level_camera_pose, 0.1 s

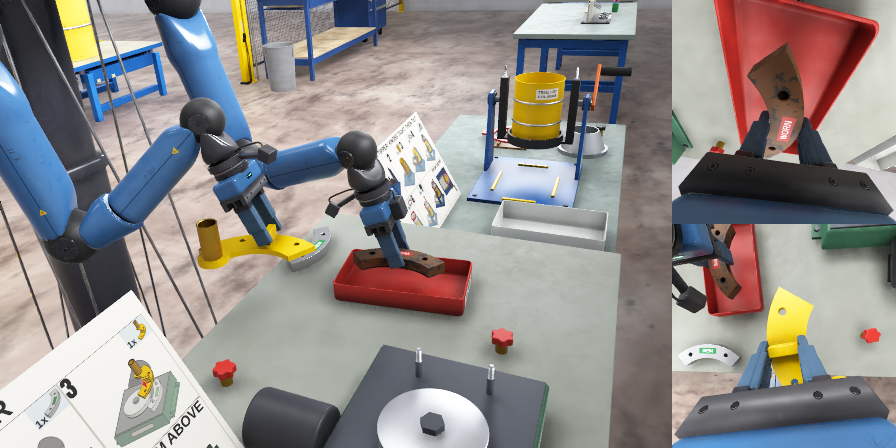R -155 483 926, 39 92 -11, -26 0 -97, 38. L 83 584 989, 31 94 -11, 31 0 95, 40. Base. Camera 657, -3 46 89, 100 7 0
R461621481539592489474500403038 L521646497531594489531500595040 B500500500

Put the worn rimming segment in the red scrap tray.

R461620481539592489474500403000 L521645497532594489531500595030
